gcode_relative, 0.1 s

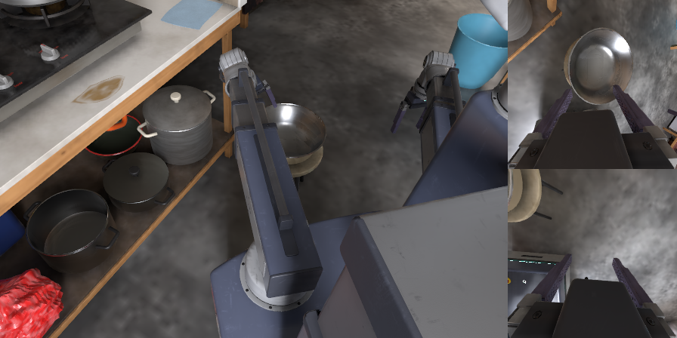R 481 -400 333, 0 0 -100, 0 -100 0, 80. L 620 46 356, 14 -40 -90, 13 -90 42, 80. Camera -231 319 1155, 61 -19 -77, -24 -97 4

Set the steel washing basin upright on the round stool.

M2
